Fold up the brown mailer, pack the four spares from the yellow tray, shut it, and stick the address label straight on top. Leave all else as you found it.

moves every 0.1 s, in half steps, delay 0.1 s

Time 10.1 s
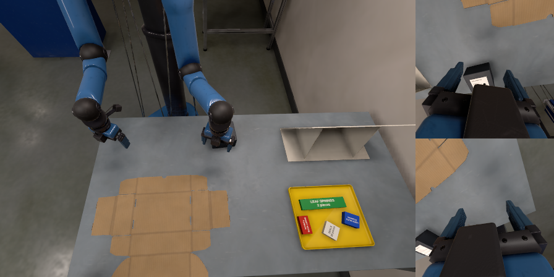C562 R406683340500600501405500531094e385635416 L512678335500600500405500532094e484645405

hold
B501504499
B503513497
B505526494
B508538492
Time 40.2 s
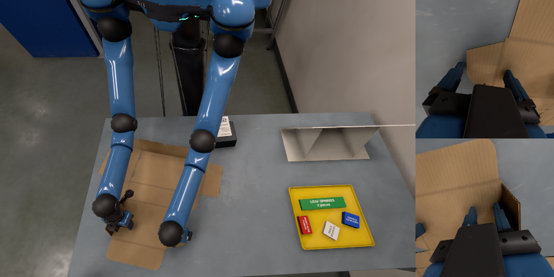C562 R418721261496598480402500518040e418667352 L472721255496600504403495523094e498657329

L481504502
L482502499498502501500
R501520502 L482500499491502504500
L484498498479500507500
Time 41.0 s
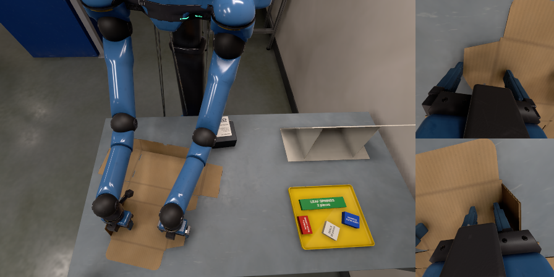C562 R417721261496598480402500518040e417666352 L470720255493597476402497518094e500675343

L482496495477488508500
L483494497485490507500
L484486498492494506500
L486480504
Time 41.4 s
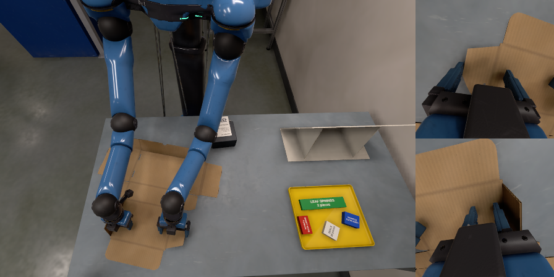C562 R417721261496598480402500518038e417666352 L469718254493593463401497511094e501680349

L488486503
hold
hold
L486488502504500505500
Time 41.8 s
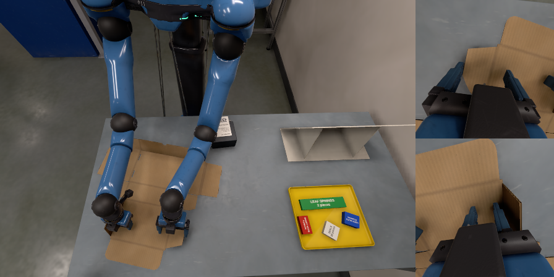C562 R417721261496598480402500518039e417666352 L469716254492592462401496511094e501680349

L482474504505500506500
L476468504506500508500
L476468504507502510500
L472468506508504512500
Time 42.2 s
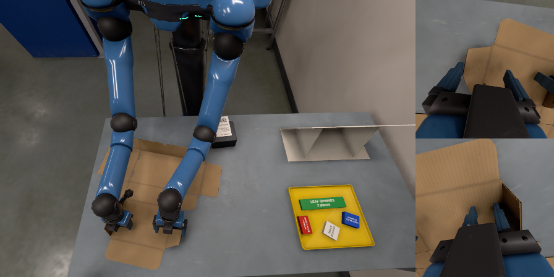C562 R417721261496598480402500518039e417666352 L465709255488593466401491512094e500678346

R504520500502500499500 L471470504508504514494
L471474504507504515500
L473480503507504515480
L473488503506504513500
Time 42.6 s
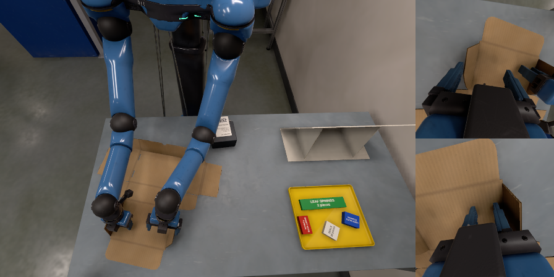C562 R417721261496598480402500518039e417666352 L459703257477593471403481515092e499676344

L475496503502502510463
L477504502501504508500
L478510501501504508473
L480518500501502508500
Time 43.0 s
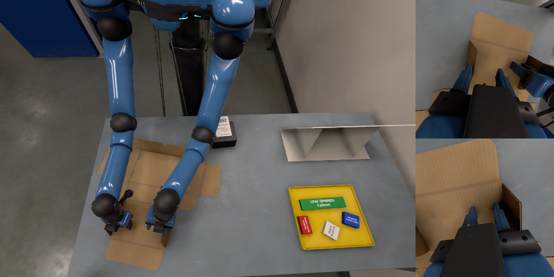C562 R417721261496598480402500518039e417666352 L454703258470592473405474517041e499675344

L481528502502502505481
L485536500502502504500
L485538500502500505496
L487540501502500505500
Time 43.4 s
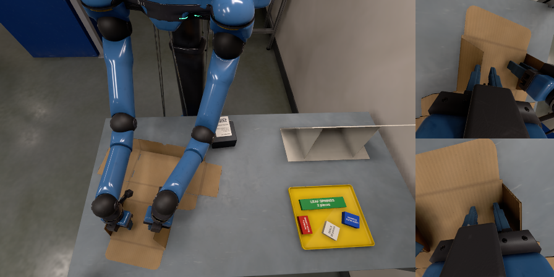C562 R417721261496598480402500518039e417666352 L450709259466591475406470517018e499677345

L489536500
L491530500501500502500
L493524499
L497516497
